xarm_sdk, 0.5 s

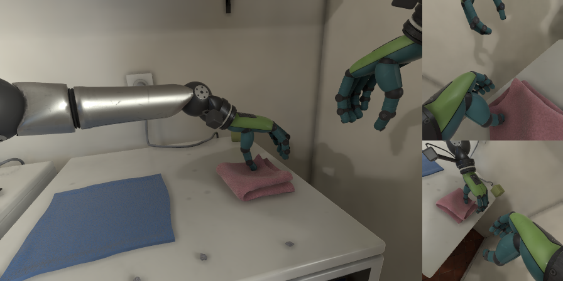R 723 -84 157, 0 1 -100, 56 83 1, 42, tips 15 18 124, 21 76 125, 4 75 125, -13 76 122, -27 78 109. L 733 89 41, 23 -22 -95, -61 73 -31, 62, tips 15 -8 124, 21 -84 125, 4 -84 125, -12 -85 122, -27 -87 109. Camera 254 -90 269, 77 55 -33, 56 -82 -6
right.set_servo_cartesian([722.8, -84.3, 156.8, 179.5, -0.4, 145.9])
right.set_gripper_position(375)
right.move_thumb(14.9, 18.2, 124.2)
right.move_index(21.0, 75.8, 125.2)
right.move_middle(4.1, 75.4, 125.4)
right.move_ring(-12.7, 75.8, 121.7)
right.move_little(-27.4, 78.1, 109.2)
left.set_servo_cartesian([733.4, 88.6, 40.7, -161.9, 1.9, -139.3])
left.set_gripper_position(547)
left.move_thumb(14.9, -7.6, 124.3)
left.move_index(21.3, -84.2, 125.4)
left.move_middle(3.7, -84.4, 125.4)
left.move_ring(-12.3, -84.8, 121.9)
left.move_little(-27.4, -86.8, 109.2)

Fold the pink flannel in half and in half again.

right.set_servo_cartesian([722.8, -84.6, 156.7, 179.5, -0.4, 145.9])
right.move_thumb(14.8, 18.3, 124.2)
right.move_index(20.8, 76.1, 124.7)
right.move_middle(4.4, 74.7, 125.1)
right.move_ring(-12.7, 75.7, 121.7)
right.move_little(-28.1, 77.2, 109.0)
left.set_servo_cartesian([738.8, 79.2, 66.4, -161.8, 1.9, -139.3])
left.set_gripper_position(534)
left.move_thumb(14.8, -9.3, 124.3)
left.move_index(21.2, -84.0, 125.3)
left.move_middle(3.6, -84.6, 125.4)
left.move_ring(-12.3, -85.1, 121.9)
left.move_little(-27.3, -86.9, 109.1)
